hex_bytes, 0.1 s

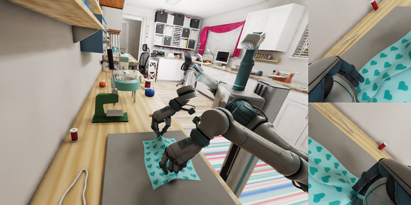R 66 368 541, 0 100 0, -97 0 -24, 1, tips 17 37 120, 25 53 120, 6 53 122, -8 29 64, -17 31 57. L 110 383 358, 1 100 -1, 97 -1 23, 39, tips 15 -21 122, 23 -75 123, 7 -75 123, -9 -32 78, -18 -32 70. Camera 431, 4 37 93, 99 -11 0

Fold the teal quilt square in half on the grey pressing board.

800800800800800800FFF8008008008008008008008008008008008008008008007FD800823800800800927800800800800800800800800800800800800800800800
